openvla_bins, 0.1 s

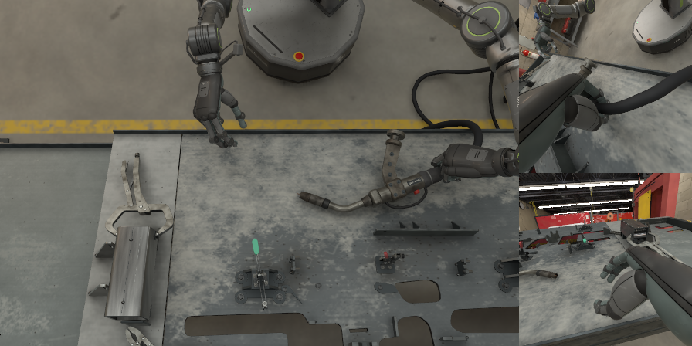R -62 -107 1090, 52 65 56, -44 76 -47, 49, tips 18 22 148, 28 89 149, 7 89 149, -12 48 79, -26 46 71. L 506 2 1083, 5 44 90, 86 44 -27, 0, tips 12 -57 145, 27 -62 146, 9 -74 150, -12 -52 67, -26 -50 60. Camera 2027, 0 -13 -99

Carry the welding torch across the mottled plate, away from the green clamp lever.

128 128 128 128 128 128 109 128 128 128 128 128 128 128 128 128 128 128 128 128 128 128 128 128 131 128 129 135 0 126 139 134 129 120 130 129 120 131 128 129 130 128 129 130
